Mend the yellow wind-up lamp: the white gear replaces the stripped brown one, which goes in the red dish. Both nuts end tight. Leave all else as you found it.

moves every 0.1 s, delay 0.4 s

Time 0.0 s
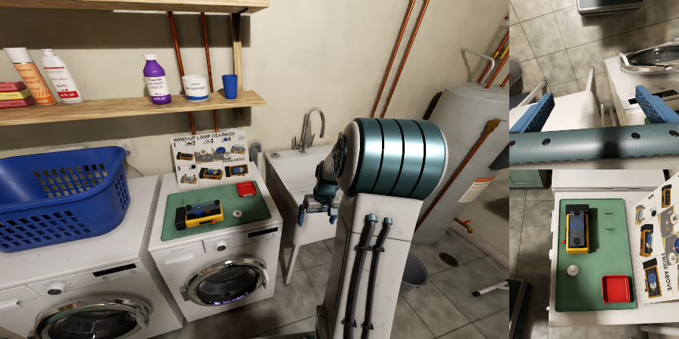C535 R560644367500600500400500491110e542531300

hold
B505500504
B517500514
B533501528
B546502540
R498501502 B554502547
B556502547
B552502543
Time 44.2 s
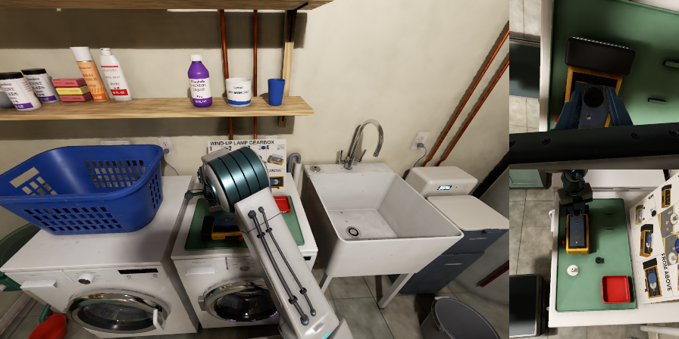C535 R463659385500600500479500598033e495552317

hold
R500500500
R500500500500498500481
R501500500500491500500
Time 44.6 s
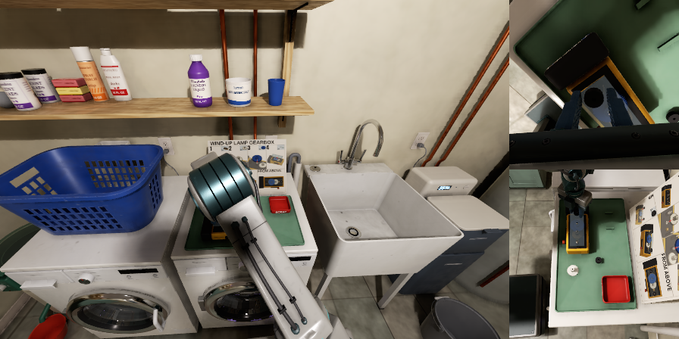C535 R464658385500600500553500585033e489553313

R501500500500481500500
R501500500500464500500
R501500500501448500500
R501500500501440500500
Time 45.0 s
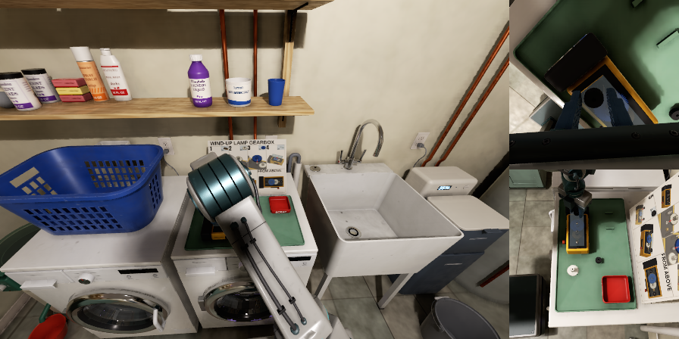C535 R463658384500600500553500585025e489553313

R501500500501438500500e519497511
R501500500501438500500
R501500500501438500500
R501500500501438500500
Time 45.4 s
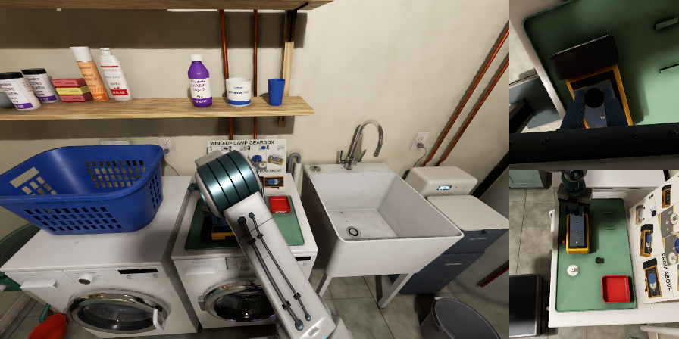C535 R463658384500600500507500600024e492552316

R501500500500438500500
R501500500500438500500
R501500500500438500500
R502500500500438500500
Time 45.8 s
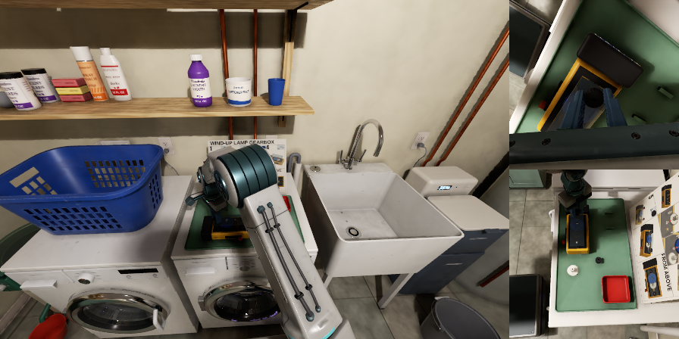C535 R463658384500600500426500567024e500551320

R502500500500438500500
R502501500500438500500
R502501500500438500500
R502501500500438500500
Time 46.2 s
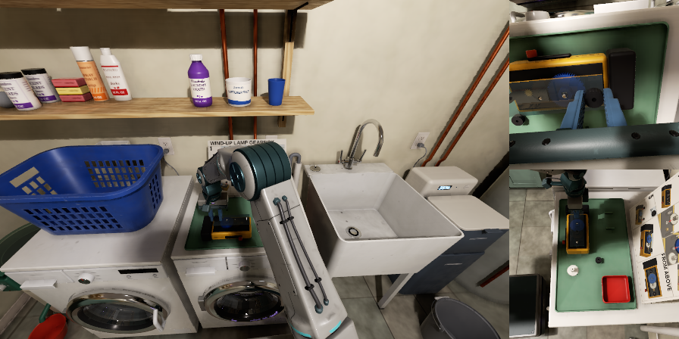C535 R463658385500600500404500473024e508552325

R502501500500438500500
R502501500500438500500
R502501500500438500500e519508513
R502501500500438500500
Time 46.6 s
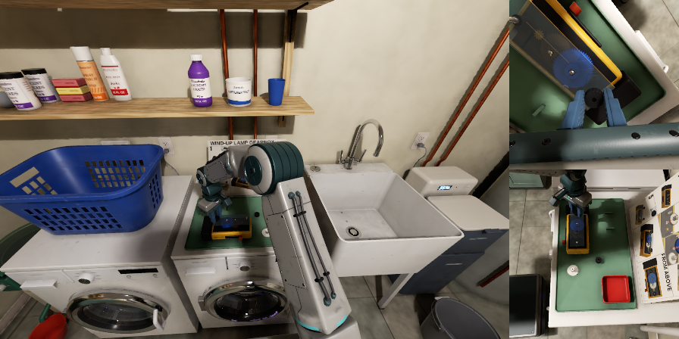C535 R463658385500600500461500408024e515553329

R502501500500439500500
R502501500500439500500
R502501501500442500500
R502501501500463500500
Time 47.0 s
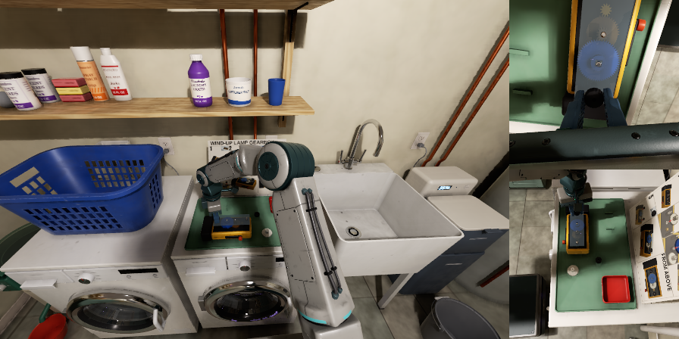C535 R463658384500600500548500412024e522556334

R502501501500486500500
hold
hold
R500500500500500500500
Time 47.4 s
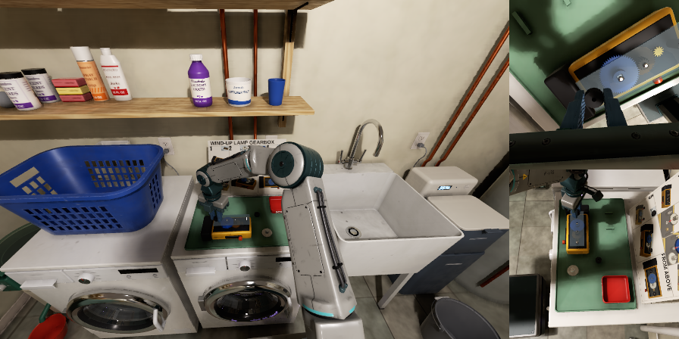C535 R463658384500600500597500477024e527560338

hold
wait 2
R502501501500509500514
R502501501500520500509
R502501501500538500500
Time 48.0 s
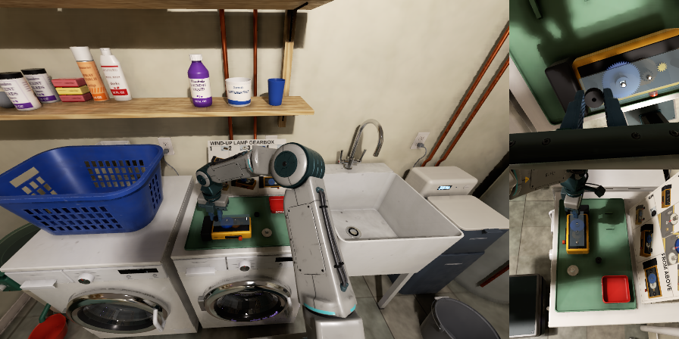C535 R463658384500600500599500483024e527560338

R500500499500553500500
R500500499500560500500
R500500500500561500500
R500499500500562500500
